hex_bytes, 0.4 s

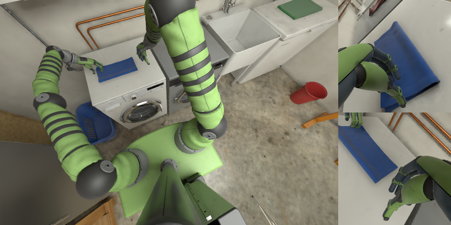R -169 624 641, 0 100 0, -75 0 66, 38, tips 15 14 146, 23 67 144, 6 67 143. L -569 714 622, -4 99 14, -91 2 -40, 37, tips 15 -15 146, 23 -67 143, 6 -67 143. Camera 762, 0 93 36, 100 0 0

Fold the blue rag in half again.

800800800800800800ADD80080080080080080080080080082D7EF8C580580B803AEA800800800800800800800800800
